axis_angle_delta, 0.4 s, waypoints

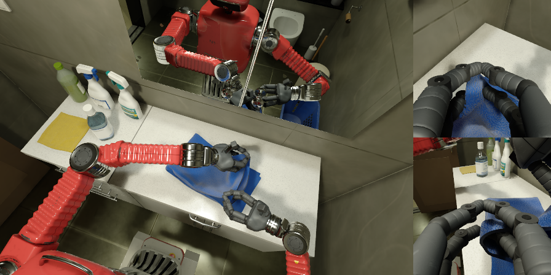R 453 -252 191, 24 94 -24, 97 -25 -4, 0, tips 18 -3 147, 18 7 148, -18 8 145, -18 -8 145. L 613 -269 205, 46 -69 -56, -83 -56 0, 0, tips 19 4 147, 18 -6 148, -18 -8 148, -18 8 148. Camera 257 -206 922, 48 11 -87, 32 -95 5

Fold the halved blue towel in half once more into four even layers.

right position: 1.3 5.7 4.0; rotation: -0.95 0.24 -0.20 6.3; thumb: 0.0 2.7 -1.8; index: 0.0 -3.8 -2.7; middle: 0.0 -3.3 -2.1; ring: 0.0 3.2 -2.0
left position: 1.3 5.7 3.0; rotation: -0.08 0.97 -0.24 0.2; thumb: 0.0 -2.5 -1.6; index: 0.0 4.0 -2.9; middle: 0.0 4.0 -2.7; ring: 0.0 -3.8 -2.6
